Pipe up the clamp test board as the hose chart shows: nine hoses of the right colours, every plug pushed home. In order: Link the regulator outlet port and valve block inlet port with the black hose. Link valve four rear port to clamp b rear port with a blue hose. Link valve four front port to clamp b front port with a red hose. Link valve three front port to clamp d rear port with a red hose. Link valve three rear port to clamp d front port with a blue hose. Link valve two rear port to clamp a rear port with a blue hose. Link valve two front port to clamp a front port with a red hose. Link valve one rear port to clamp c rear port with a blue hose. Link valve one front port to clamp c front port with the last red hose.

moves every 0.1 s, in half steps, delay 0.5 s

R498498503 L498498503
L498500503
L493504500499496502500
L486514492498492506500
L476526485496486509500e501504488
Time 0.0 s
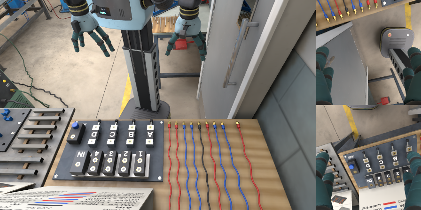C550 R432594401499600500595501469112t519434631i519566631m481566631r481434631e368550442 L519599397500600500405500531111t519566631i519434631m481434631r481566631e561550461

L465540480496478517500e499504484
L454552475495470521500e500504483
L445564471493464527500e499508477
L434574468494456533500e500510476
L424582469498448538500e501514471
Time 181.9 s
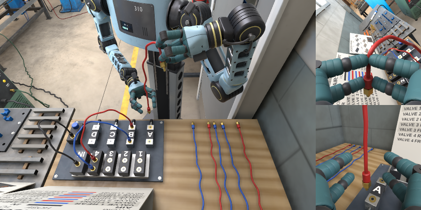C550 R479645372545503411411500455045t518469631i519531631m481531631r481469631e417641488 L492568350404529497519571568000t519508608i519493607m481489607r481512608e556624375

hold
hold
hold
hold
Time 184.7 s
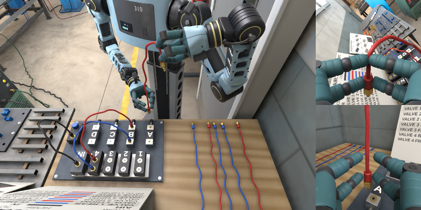C550 R479645372545503411411500455015t518484631i519515631m481514631r481484631e417641489 L492568350404529497519571568000t519508608i519493607m481489607r481512608e556624375

Rt500505500i500501500
Rt500505500
Rt500505500
Rt500506500
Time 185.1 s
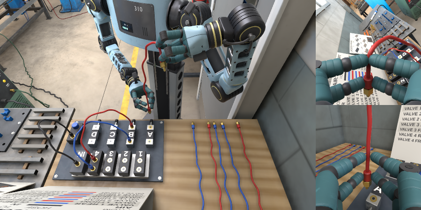C550 R479645372545503411411500455005t518490631i519510631m481512631r481484631e417641489 L492568350404529497519571568000t519508608i519493607m481489607r481512608e556624375

Rt500504498i500494498m500496499r500504499
Rt500509496i500486495m500488496r500513496
Rt500513492i500478490m500481491r500520492
R499498502t500515492i500477489m500480490r500520491
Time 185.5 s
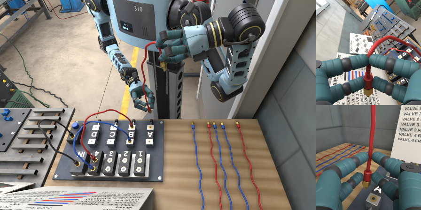C550 R479645372545503411411500455004t518493631i519513631m481512631r481484631e417641489 L492568350404529497519571568000t519508608i519493607m481489607r481512608e556624375

hold
hold
hold
hold
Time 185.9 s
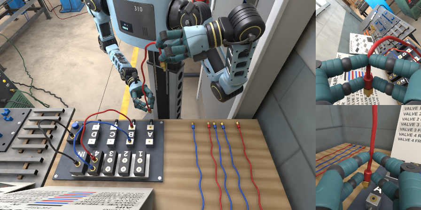C550 R479645372545503411411500455003t518495632i519513632m481511631r481486631e417641489 L492568350404529497519571568000t519508608i519493607m481489607r481512608e556624375

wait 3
Rt500512493i500480491m500484492r500516493
Rt500498497i500494496m500497497r500504497
Rt500481499i500511499m500514500r500488500
Rt500475500i500519500m500521501r500482501
Rt500477501i500520501m500521501r500481501
Rt500489500i500512500m500513500r500489500
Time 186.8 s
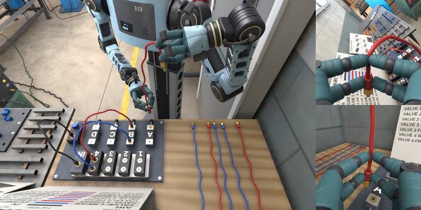C550 R479645372545503411411500455002t518495632i519513632m481510631r481487631e417641488 L492568350404529497519571568000t519508608i519493607m481488607r481512608e556624375

Ri500505500m500505500
Rr500499500
hold
Li500510493m500511493
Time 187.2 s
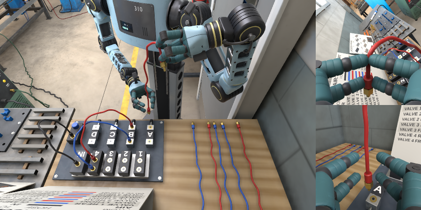C550 R479645372545503411411500455024t518479631i519519631m481519631r481479631e417641488 L492568350404529497519571568000t519508608i519493607m481488607r481512608e556624375

hold
hold
Lt500493495
hold
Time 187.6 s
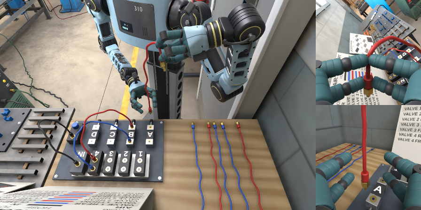C550 R479645372545503411411500455046t518468631i519531631m481532631r481469631e417641488 L492568350404529497519571568000t519508608i519493607m481488607r481512608e556624375

hold
hold
R502500501t500502500i500498500m500497500r500502500
R504504498t500505500i500495500m500495500r500505500
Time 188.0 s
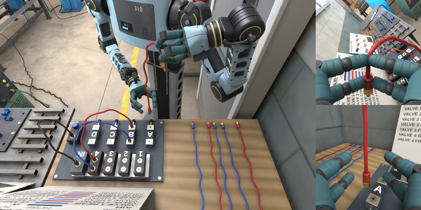C550 R479645372545503411411500455046t518468631i519531631m481532631r481469631e417641488 L492568350404529497519571568000t519508608i519493607m481489608r481512608e556624375

Rm500495500
Rt500505500i500495500m500495500r500505500
Rt500505500i500495500m500494500r500505500
Rt500505500i500495500m500494500r500505500
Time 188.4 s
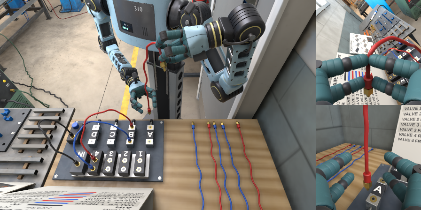C550 R479645372545503411411500455046t518468631i519531631m481532631r481469631e417641488 L492568350404529497519571568000t519508608i519493608m481489608r481512608e556624375

Rt500505500i500495500m500494500r500505500
Rt500505500i500495500m500494500r500505500
Rt500505500i500495500m500494500r500505500
Rt500505500i500495500m500494500r500505500
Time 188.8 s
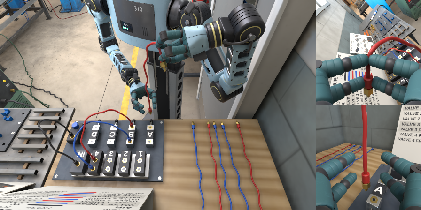C550 R480646372545503411411500455036t518474631i519526631m481526631r481474631e418641488 L492568350404529497519571568000t519508608i519493608m481489608r481512608e556624375

Rt500505500i500495500m500494500r500505500
Rt500505500i500495500m500494500r500505500
Rt500505500i500495500m500494500r500505500
Rt500505500i500495500m500494500r500505500
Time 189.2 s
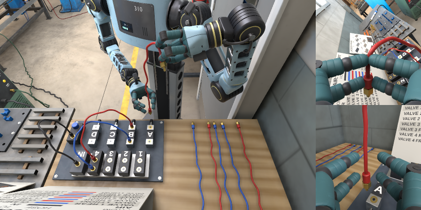C550 R480646372545503411411500455024t518480631i519520631m481519631r481479631e418641488 L492568350404529497519571568000t519507608i519493608m481489608r481512608e556624375

Rt500505500i500495500m500499500r500500499
Rt500505500i500495500m500500499r500500499
Rt500505500i500495500
Rt500506500i500494500
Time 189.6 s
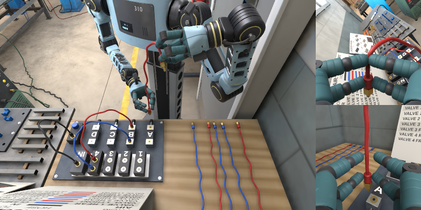C550 R480646372545503411411500455012t518486631i519515631m481513631r481485631e418641488 L492568350404529497519571568000t519507608i519493608m481488608r481512608e556624375

Rt500507499i500493499
Rt500506497i500493497m500495498r500504499
Rt500511494i500485493m500486495r500512496
Rt500516491i500478488m500480491r500519492
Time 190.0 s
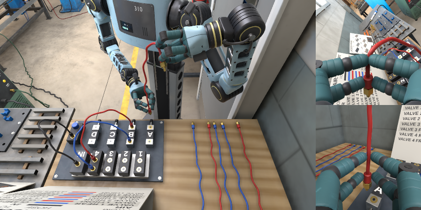C550 R480646372545503411411500455004t518491632i519511632m481513632r481485631e418641488 L492568350404529497519571568000t519507608i519493608m481488608r481512608e556624375

Rt500518491i500476487m500479490r500520491
Ri500476488
hold
R495500504 L496504499
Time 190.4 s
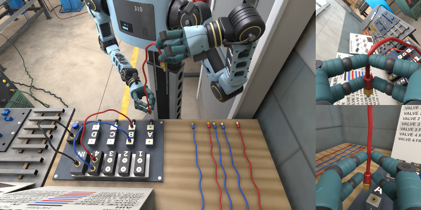C550 R480646372545503411411500455003t518491633i519511633m481512631r481485631e418641488 L492568350404529497519571568000t519507608i519493608m481488608r481512608e556624375

R484504506 L484522484506500502500
R467508509500502500500 L471544468512502504500
R450512511497504500500 L459566451515502506500
R439516511 L449582440520502507500
R429518511497504500500 L441598431524502507500
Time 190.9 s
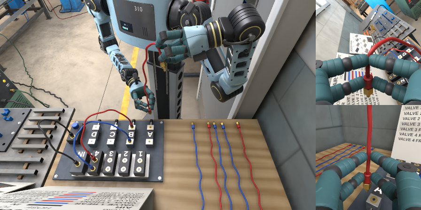C550 R480646372545503411411500455003t518491632i519510632m481510631r481487631e418641488 L492568350404529497519571568000t519507608i519493607m481488608r481512608e556624375

R423520509497506500500 L434608427526500508500
R418520506497508500500 L430616426529500508500
R414520500497508500500 L428620429529500508500
R413520495496508502500e485492514 L426620435531498508500r500489492
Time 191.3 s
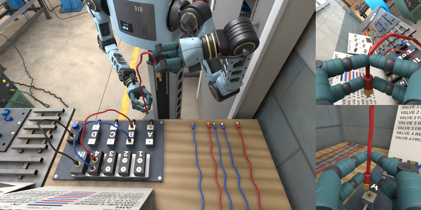C550 R475647373544503410410500456003t518491632i519510632m481510631r481487631e416640490 L488574345404527499518568571000t519507608i519493607m481488608r481512608e554628378

R412520489496508502500e488494506 L424622441531498508500
R413518485496510502500e490496500 L424624449533496506500
R410518478497512500500e486498492 L424624456533496506500
R409516470497512500500e485502482 L421624466535494505500
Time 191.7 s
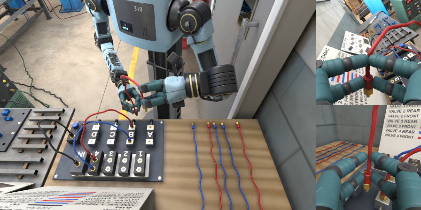C550 R462651374541502409409499458003t518491632i519510632m481510631r481487631e410638494 L478592333402521504516557580000t519507608i519493607m481488608r481511608e548633383

R410514461497512500500 L420624475535492505500
R413512453499514502500 L422618489534492507500
R418508447499514502500 L428610501533490506500
R427504444499514502500 L435598515528490505500
